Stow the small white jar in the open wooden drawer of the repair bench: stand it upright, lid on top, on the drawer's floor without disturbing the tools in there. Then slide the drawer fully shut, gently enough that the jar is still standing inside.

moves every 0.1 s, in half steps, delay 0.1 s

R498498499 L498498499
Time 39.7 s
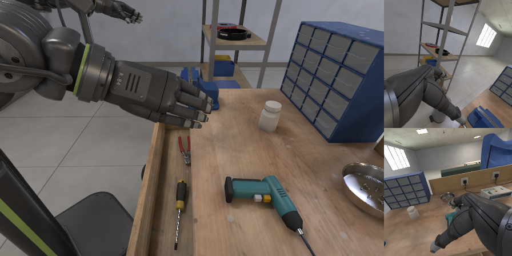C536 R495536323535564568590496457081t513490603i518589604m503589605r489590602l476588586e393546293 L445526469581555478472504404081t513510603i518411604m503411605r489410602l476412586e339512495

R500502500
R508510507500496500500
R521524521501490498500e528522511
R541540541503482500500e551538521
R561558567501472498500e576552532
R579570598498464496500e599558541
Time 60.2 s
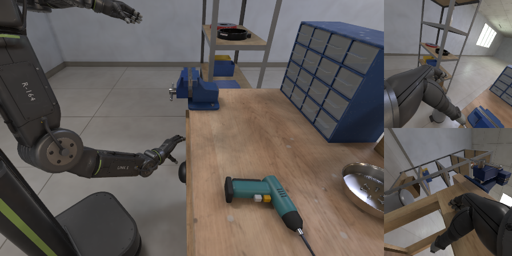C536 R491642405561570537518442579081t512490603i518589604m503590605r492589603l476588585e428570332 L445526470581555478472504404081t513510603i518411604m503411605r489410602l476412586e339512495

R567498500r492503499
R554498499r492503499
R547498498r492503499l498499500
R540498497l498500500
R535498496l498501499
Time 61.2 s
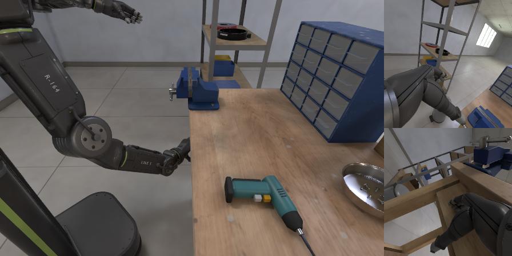C536 R505642405561570537518442580081t512490603i518589604m503590605r491589602l476585587e439569338 L444526470581555478472504404081t513510603i518411604m503411605r489410602l476412586e339512495

R513498498l500494503
Rl500493503
Rr490504498
Rr489504498l499496502
Rl499498501
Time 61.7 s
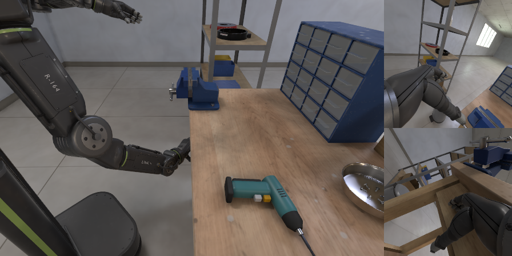C536 R505642405561570537518442580081t512490603i518589604m503590605r491590602l478579590e440569338 L444526470581555478472504404081t513510603i518411604m503411605r489410602l476412586e339512495

hold
Rr488504499l499499500
hold
Rl499501500
R510498498r487504499l499502499
R498496499l499502499
R483494498
R452492498l500505498
R420488497r490503499l500506498
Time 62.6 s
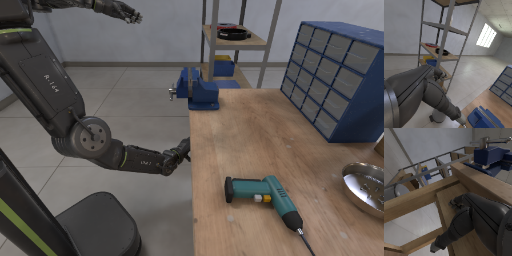C536 R504642405561570537518442580081t512490603i518589604m503590605r484592602l477580589e437569335 L445526470581555478472504404081t513510603i518411604m503411605r489410602l476412586e339512495

R395488496r498499500
R384486497r505496501e409506455
R384486497r507496502l500505498
R391488498r506496502l500504498
R413490499r503497501
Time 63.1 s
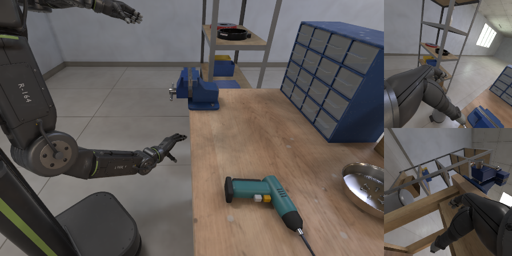C536 R482639405561571536520442579081t512490603i518589604m503590605r485593602l476585587e417570326 L445526469581555478472504404081t513510603i518411604m503411605r489410602l476412586e339512495

R438492499r502498500l500503499
R464496498r502499500
Rr503500500
hold
hold
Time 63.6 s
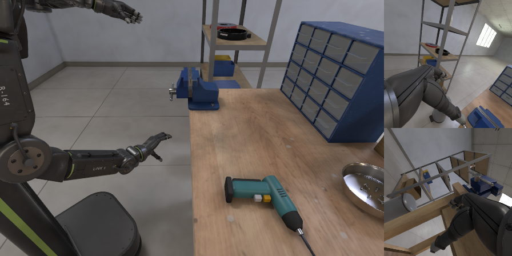C536 R472638405561571536520442579081t512490603i518589604m503590605r489590602l476586587e411570325 L445526470581555478472504404081t513510603i518411604m503411605r489410602l476412586e339512495

hold
hold
hold
hold
hold
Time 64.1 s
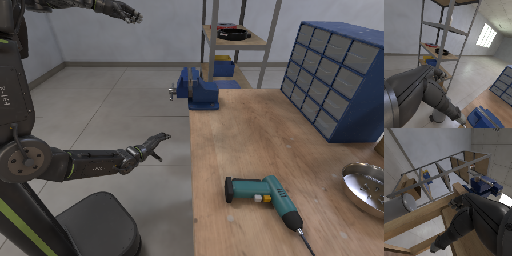C536 R472638405561571536520442579081t512490603i518589604m503590605r490590602l476586587e411570325 L445526469581555478472504404081t513510603i518411604m503411605r489410602l476412586e339512495

hold
hold
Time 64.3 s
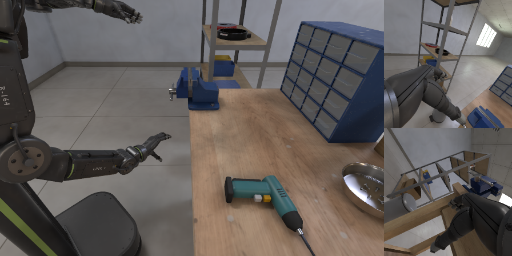C536 R472638405561571536520442579081t512490603i518589604m503590605r490590602l476586587e411570325 L445526469581555478472504404081t513510603i518411604m503411605r489410602l476412586e339512495

hold
hold
hold
hold
hold
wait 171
done
